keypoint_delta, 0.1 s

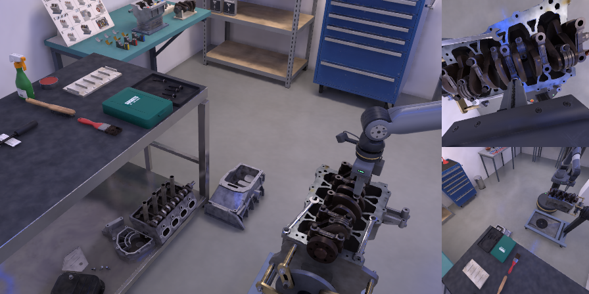R 403 821 917, 0 100 0, 49 -1 87, 4. Base. Camera 1864, 1 60 80, 100 -2 0

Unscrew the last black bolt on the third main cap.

R500500500489500504512500495 B500500500
